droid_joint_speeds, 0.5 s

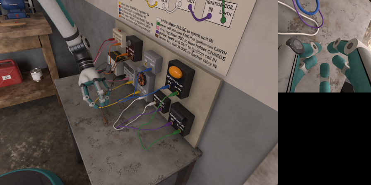R joints 8 47 110 115 -49 77, 505 -231 89, -12 -67 -73, -90 39 -21, 28, tips 0 -22 147, 21 -7 146, 13 17 147, -13 18 147, -21 -7 146. Torso joints 750. Base. Camera 216 -711 553, 59 55 -59, 71 -70 5

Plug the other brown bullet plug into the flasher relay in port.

[0.05, 0.26, -0.29, 0.22, -0.09, 0.04, 0.82, 0.000, 0.000, 0.000, 0.000, 0.000, 0.000, 0.000, 0.000, 0.000, 0.000, 0.000, 0.000, 0.000, 0.000, 0.000, 0.000, 0.000, 0.000, 0.000]
